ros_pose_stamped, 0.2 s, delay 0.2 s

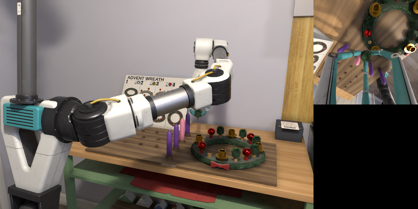R 638 -357 1017, 0 4 -100, -98 -19 -1, 33, tips 0 -24 198, 19 12 199, -19 11 199. Base. Camera -540 -656 1371, 89 38 -25, 39 -92 -1
pose: {position: {x: 0.6385, y: -0.3569, z: 1.0167}, orientation: {x: -0.773, y: 0.635, z: 0.011, w: 0.015}}
gripper: {position: 0.0329}
thumb: {thumb_x: 0.0000, thumb_y: -0.0239, thumb_z: 0.1985}
index: {index_x: 0.0192, index_y: 0.0116, index_z: 0.1988}
middle: {middle_x: -0.0193, middle_y: 0.0111, middle_z: 0.1992}
base: {forward: 0.0000, left: 0.0000, turn_left: 0.000}

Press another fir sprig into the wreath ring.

pose: {position: {x: 0.6394, y: -0.3861, z: 0.9436}, orientation: {x: -0.773, y: 0.635, z: 0.009, w: 0.014}}
gripper: {position: 0.0183}
thumb: {thumb_x: 0.0000, thumb_y: -0.0073, thumb_z: 0.1941}
index: {index_x: -0.0038, index_y: -0.0034, index_z: 0.1898}
middle: {middle_x: 0.0047, middle_y: -0.0019, middle_z: 0.1892}
